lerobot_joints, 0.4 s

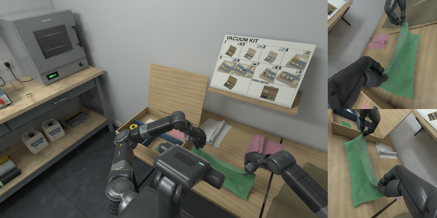R joints 109 49 -87 108 90 -62 16, 516 -126 143, -1 0 -100, 70 71 -1, 0, tips 15 39 125, 22 52 126, 4 51 126, -12 47 121, -28 49 110. L joints 85 45 -56 108 79 -80 13, 515 137 142, -1 0 -100, -71 70 1, 0, tips 17 -43 125, 21 -57 125, 5 -50 127, -13 -47 122, -27 -49 109. Torso joints 187. Base. Camera -95 -133 903, 62 50 -60, 59 -81 -6
{"right_j1.pos": 108.6, "right_j2.pos": 49.1, "right_j3.pos": -87.5, "right_j4.pos": 107.5, "right_j5.pos": 89.7, "right_j6.pos": -61.7, "right_j7.pos": 15.7, "right_grip.pos": 0, "right_thumb_x.pos": 15.0, "right_thumb_y.pos": 39.1, "right_thumb_z.pos": 125.3, "right_index_x.pos": 21.6, "right_index_y.pos": 51.9, "right_index_z.pos": 126.1, "right_middle_x.pos": 3.7, "right_middle_y.pos": 50.5, "right_middle_z.pos": 126.1, "right_ring_x.pos": -12.3, "right_ring_y.pos": 47.1, "right_ring_z.pos": 121.5, "right_little_x.pos": -28.0, "right_little_y.pos": 48.8, "right_little_z.pos": 109.6, "left_j1.pos": 84.6, "left_j2.pos": 45.3, "left_j3.pos": -55.8, "left_j4.pos": 107.7, "left_j5.pos": 78.9, "left_j6.pos": -79.9, "left_j7.pos": 12.9, "left_grip.pos": 0, "left_thumb_x.pos": 17.3, "left_thumb_y.pos": -43.4, "left_thumb_z.pos": 124.5, "left_index_x.pos": 20.7, "left_index_y.pos": -57.0, "left_index_z.pos": 125.4, "left_middle_x.pos": 4.9, "left_middle_y.pos": -49.9, "left_middle_z.pos": 126.6, "left_ring_x.pos": -12.7, "left_ring_y.pos": -47.5, "left_ring_z.pos": 122.1, "left_little_x.pos": -27.2, "left_little_y.pos": -49.2, "left_little_z.pos": 109.3, "t1.pos": 187.0, "forward.pos": 0.0, "left.pos": 0.0, "turn_left.pos": 0.0}

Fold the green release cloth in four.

{"right_j1.pos": 104.9, "right_j2.pos": 45.7, "right_j3.pos": -88.0, "right_j4.pos": 100.1, "right_j5.pos": 88.6, "right_j6.pos": -58.9, "right_j7.pos": 11.0, "right_grip.pos": 0, "right_thumb_x.pos": 19.1, "right_thumb_y.pos": 73.7, "right_thumb_z.pos": 107.8, "right_index_x.pos": 18.8, "right_index_y.pos": 30.5, "right_index_z.pos": 116.0, "right_middle_x.pos": 4.8, "right_middle_y.pos": 40.2, "right_middle_z.pos": 121.0, "right_ring_x.pos": -12.2, "right_ring_y.pos": 47.2, "right_ring_z.pos": 121.2, "right_little_x.pos": -27.7, "right_little_y.pos": 49.2, "right_little_z.pos": 109.5, "left_j1.pos": 82.5, "left_j2.pos": 42.5, "left_j3.pos": -57.2, "left_j4.pos": 100.5, "left_j5.pos": 76.4, "left_j6.pos": -76.6, "left_j7.pos": 7.7, "left_grip.pos": 0, "left_thumb_x.pos": 17.9, "left_thumb_y.pos": -65.3, "left_thumb_z.pos": 115.3, "left_index_x.pos": 20.1, "left_index_y.pos": -46.6, "left_index_z.pos": 121.5, "left_middle_x.pos": 4.7, "left_middle_y.pos": -41.4, "left_middle_z.pos": 123.0, "left_ring_x.pos": -12.7, "left_ring_y.pos": -47.5, "left_ring_z.pos": 122.1, "left_little_x.pos": -27.1, "left_little_y.pos": -49.2, "left_little_z.pos": 109.3, "t1.pos": 187.0, "forward.pos": 0.0, "left.pos": 0.2, "turn_left.pos": 0.0}
